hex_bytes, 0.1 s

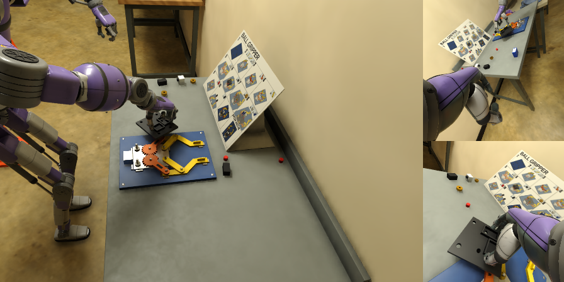R -115 663 744, -1 100 1, 72 0 69, 61, tips 13 11 124, 24 86 126, 6 87 125, -10 43 56. L -415 618 1231, -1 100 -1, -84 0 54, 17, tips 17 -25 107, 17 -69 108, 6 -44 74, -10 -40 66. Base. Camera 1575, 7 70 71, 100 -10 0

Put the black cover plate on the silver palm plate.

7B37D67F080B81272785A800800800800800800800800800800800800800800800800800800D33800800800800800800800800800800800800800800800
